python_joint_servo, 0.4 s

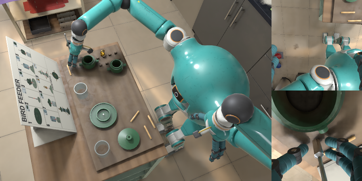R joints 107 90 -72 95 93 -78 -29, 584 -380 37, 28 0 -96, 47 87 14, 28, tips 0 -23 146, 12 22 147, -12 22 147. L joints 38 135 42 104 -28 115 -37, 262 264 314, 0 0 -100, 0 -100 0, 126, tips 0 75 145, 12 -74 147, -12 -74 147. Torso joints 381. Base. Camera 597 357 1019, -23 -41 -88, -93 37 7
right.servo_j([1.872, 1.569, -1.264, 1.664, 1.624, -1.362, -0.501])
right.gripper.move(0.028)
right.move_thumb(0.000, -0.023, 0.146)
right.move_index(0.012, 0.022, 0.147)
right.move_middle(-0.012, 0.022, 0.147)
left.servo_j([0.658, 2.351, 0.725, 1.813, -0.495, 2.007, -0.640])
left.gripper.move(0.126)
left.move_thumb(0.000, 0.075, 0.145)
left.move_index(0.012, -0.074, 0.147)
left.move_middle(-0.012, -0.074, 0.147)
torso.move(0.381)
base.move(0.000, 0.000, 0.000)

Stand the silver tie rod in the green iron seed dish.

right.servo_j([1.871, 1.571, -1.264, 1.666, 1.623, -1.360, -0.501])
right.gripper.move(0.017)
right.move_thumb(0.000, -0.018, 0.146)
right.move_index(0.012, 0.017, 0.147)
right.move_middle(-0.012, 0.017, 0.147)
